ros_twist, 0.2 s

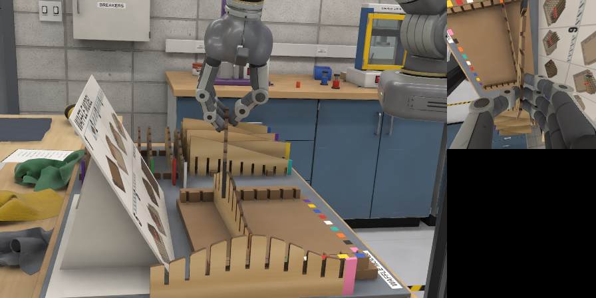R 456 460 243, 14 -21 -97, 97 22 10, 0, tips 0 -13 175, 30 10 178, 0 10 178, -30 11 178. Base. Camera 275 1353 428, 19 -94 -27, -98 -21 5

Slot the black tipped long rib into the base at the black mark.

twist: {linear: {x: 0.012, y: 0.119, z: -0.114}, angular: {x: -0.02, y: -0.04, z: 0.74}}
gripper: {position: 0.000}
thumb: {thumb_x: 0.000, thumb_y: 0.000, thumb_z: 0.000}
index: {index_x: 0.000, index_y: 0.000, index_z: 0.000}
middle: {middle_x: 0.000, middle_y: 0.000, middle_z: 0.000}
ring: {ring_x: 0.000, ring_y: 0.000, ring_z: 0.000}
cmd_vel: {linear: {x: 0.000, y: 0.000}, angular: {z: 0.00}}
